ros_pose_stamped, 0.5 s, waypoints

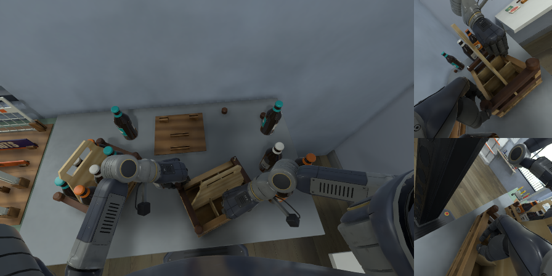R 211 -105 87, 9 4 -99, -36 93 1, 0, tips 15 38 124, 16 59 125, 6 44 74, -9 40 67, -21 39 59. L 308 66 111, 1 -1 -100, -23 97 -1, 10, tips 16 -29 124, 15 -63 125, 6 -45 63, -10 -42 56, -22 -42 51. Base. Head -6 60. Camera 97 -7 774, 49 -5 -87, -10 -99 0
right_pose: {position: {x: 0.2107, y: -0.1054, z: 0.0867}, orientation: {x: -0.183, y: 0.982, z: 0.013, w: 0.050}}
right_gripper: {position: 0.0000}
right_thumb: {thumb_x: 0.0148, thumb_y: 0.0376, thumb_z: 0.1243}
right_index: {index_x: 0.0157, index_y: 0.0587, index_z: 0.1253}
right_middle: {middle_x: 0.0064, middle_y: 0.0437, middle_z: 0.0745}
right_ring: {ring_x: -0.0095, ring_y: 0.0402, ring_z: 0.0665}
right_little: {little_x: -0.0211, little_y: 0.0390, little_z: 0.0594}
left_pose: {position: {x: 0.3075, y: 0.0661, z: 0.1112}, orientation: {x: -0.114, y: 0.993, z: -0.004, w: 0.003}}
left_gripper: {position: 0.0100}
left_thumb: {thumb_x: 0.0162, thumb_y: -0.0291, thumb_z: 0.1239}
left_index: {index_x: 0.0152, index_y: -0.0632, index_z: 0.1249}
left_middle: {middle_x: 0.0064, middle_y: -0.0449, middle_z: 0.0628}
left_ring: {ring_x: -0.0103, ring_y: -0.0420, ring_z: 0.0562}
left_little: {little_x: -0.0221, little_y: -0.0415, little_z: 0.0508}
base: {forward: 0.0000, left: 0.0000, turn_left: 0.000}
head: {pan: -0.100, tilt: 1.050}

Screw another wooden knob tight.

right_pose: {position: {x: 0.2116, y: -0.1079, z: 0.0778}, orientation: {x: -0.185, y: 0.981, z: 0.010, w: 0.050}}
right_gripper: {position: 0.0022}
right_thumb: {thumb_x: 0.0149, thumb_y: 0.0343, thumb_z: 0.1251}
right_index: {index_x: 0.0158, index_y: 0.0595, index_z: 0.1261}
right_middle: {middle_x: 0.0064, middle_y: 0.0436, middle_z: 0.0745}
right_little: {little_x: -0.0210, little_y: 0.0391, little_z: 0.0592}
left_pose: {position: {x: 0.3083, y: 0.0658, z: 0.1119}, orientation: {x: -0.110, y: 0.994, z: -0.003, w: 0.002}}
left_gripper: {position: 0.0140}
left_thumb: {thumb_x: 0.0161, thumb_y: -0.0257, thumb_z: 0.1242}
left_index: {index_x: 0.0151, index_y: -0.0665, index_z: 0.1252}
left_middle: {middle_x: 0.0064, middle_y: -0.0450, middle_z: 0.0627}
left_ring: {ring_x: -0.0105, ring_y: -0.0422, ring_z: 0.0561}
left_little: {little_x: -0.0215, little_y: -0.0417, little_z: 0.0514}
base: {forward: 0.0001, left: 0.0001, turn_left: 0.000}
head: {pan: -0.102, tilt: 1.049}
